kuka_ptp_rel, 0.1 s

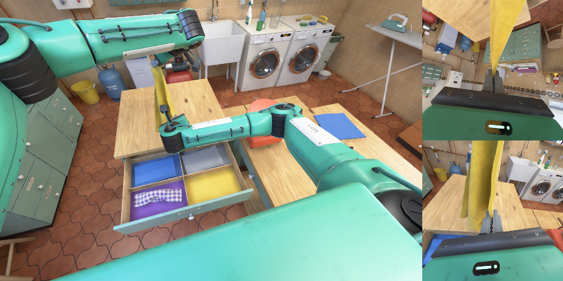R joints 67 19 -92 102 -1 -88 73, 675 -15 1101, 92 -9 -38, 4 -94 34, 3. L joints 105 -2 -103 66 60 -102 -73, 752 9 1310, 55 56 -62, -71 70 0, 3. Torso joints 814. Base. Camera 130 -22 1598, 59 -17 -78, -28 -96 0

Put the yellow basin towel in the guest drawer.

R: PTP_REL {A1 -0.20, A2 1.09, A3 1.36, A4 0.94, A5 2.19, A6 0.52, A7 -0.09}
R: GRIP(0.0)
L: PTP_REL {A1 -0.34, A2 0.08, A3 0.95, A4 -0.22, A5 1.12, A6 -0.70, A7 0.57}
L: GRIP(0.0)
